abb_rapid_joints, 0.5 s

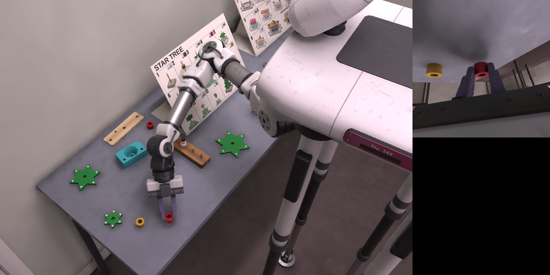R joints 32 85 -114 128 -81 44 132, 446 285 834, -41 46 -79, -74 -67 0, 25. Torso joints 685. Base. Camera -4 722 1948, 36 -53 -77, -83 -56 -1
MoveAbsJ [31.7,85.1,-114.2,127.5,-81.0,44.4,132.3], vmax, fine, tool0;
g_MoveTo 25.4;
Set_torso [684.6];
Set_base [0.0,0.0,0.0];

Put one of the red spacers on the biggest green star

MoveAbsJ [50.8,91.0,-108.8,135.5,-70.9,51.1,122.8], vmax, fine, tool0;
g_MoveTo 0.5;
Set_base [-0.1,-0.1,0.0];
